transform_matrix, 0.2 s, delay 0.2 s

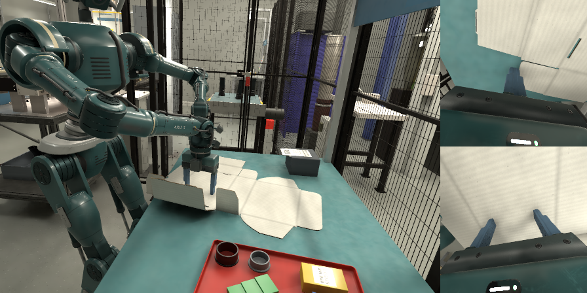R 457 -27 15, 0 0 -100, 100 -1 0, 81. L 347 222 12, 0 2 -100, 1 -100 -2, 0. Base. Camera 760 -748 442, -30 89 -34, 94 33 5
right matrix: 0.010 1.000 0.000 0.457 1.000 -0.010 -0.001 -0.027 -0.001 0.000 -1.000 0.015; gripper: 0.081
left matrix: 1.000 0.009 0.004 0.347 0.009 -1.000 0.021 0.222 0.005 -0.021 -1.000 0.012; gripper: 0.000
base: 0.000 0.000 0.000

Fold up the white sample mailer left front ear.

right matrix: 0.007 1.000 -0.007 0.456 1.000 -0.007 0.003 -0.027 0.003 -0.007 -1.000 0.003; gripper: 0.082
left matrix: 1.000 0.006 0.003 0.348 0.006 -1.000 0.008 0.209 0.003 -0.008 -1.000 0.042; gripper: 0.001
